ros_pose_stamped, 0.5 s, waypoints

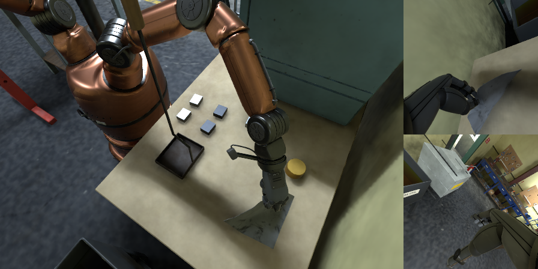R 594 20 298, 0 0 -100, 100 0 0, 81, tips 13 -10 103, 18 89 104, 3 90 105, -11 90 102. L 166 764 122, 1 0 -100, -67 -74 0, 0, tips 13 -35 103, 18 -47 105, 3 -48 104, -10 -44 102. Camera 381 750 717, -42 -35 -84, -55 83 -7
right_pose: {position: {x: 0.5942, y: 0.0198, z: 0.2979}, orientation: {x: 0.707, y: 0.707, z: 0.000, w: 0.000}}
right_gripper: {position: 0.0806}
right_thumb: {thumb_x: 0.0125, thumb_y: -0.0103, thumb_z: 0.1033}
right_index: {index_x: 0.0178, index_y: 0.0890, index_z: 0.1043}
right_middle: {middle_x: 0.0033, middle_y: 0.0896, middle_z: 0.1053}
right_ring: {ring_x: -0.0106, ring_y: 0.0899, ring_z: 0.1022}
left_pose: {position: {x: 0.1661, y: 0.7645, z: 0.1223}, orientation: {x: -0.933, y: 0.361, z: -0.003, w: 0.001}}
left_gripper: {position: 0.0001}
left_thumb: {thumb_x: 0.0126, thumb_y: -0.0352, thumb_z: 0.1026}
left_index: {index_x: 0.0181, index_y: -0.0474, index_z: 0.1049}
left_middle: {middle_x: 0.0035, middle_y: -0.0484, middle_z: 0.1045}
left_ring: {ring_x: -0.0101, ring_y: -0.0435, ring_z: 0.1022}

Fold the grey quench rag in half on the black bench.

right_pose: {position: {x: 0.5941, y: 0.0197, z: 0.2980}, orientation: {x: 0.707, y: 0.707, z: 0.000, w: 0.000}}
left_pose: {position: {x: 0.1397, y: 0.7362, z: 0.0855}, orientation: {x: -0.933, y: 0.361, z: -0.003, w: 0.001}}
left_gripper: {position: 0.0000}
left_thumb: {thumb_x: 0.0139, thumb_y: -0.0421, thumb_z: 0.1004}
left_index: {index_x: 0.0176, index_y: -0.0418, index_z: 0.1029}
left_middle: {middle_x: 0.0036, middle_y: -0.0456, middle_z: 0.1034}
left_ring: {ring_x: -0.0102, ring_y: -0.0443, ring_z: 0.1022}
